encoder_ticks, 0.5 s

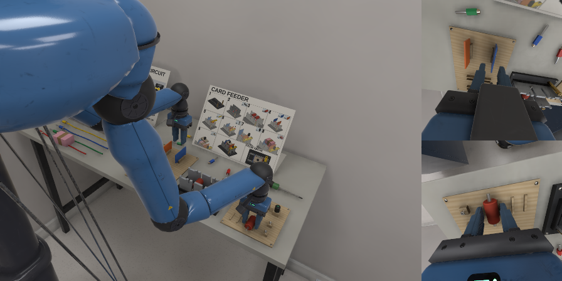R joints 26 7 88 0 -95 -25, 441 -389 27, 0 0 -100, 1 100 0, 37. L joints -19 35 61 0 -97 18, 609 38 117, -1 0 -100, 0 -100 0, 30. Torso joints 802. Base. Camera -264 -582 855, 73 39 -57, 50 -86 5
2339,2128,3046,2047,968,1761,37,1837,2448,2747,2049,946,2257,30,802,0,0,2048

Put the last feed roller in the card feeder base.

2339,2128,3059,2047,955,1761,0,1837,2448,2748,2049,946,2257,30,802,0,0,2048
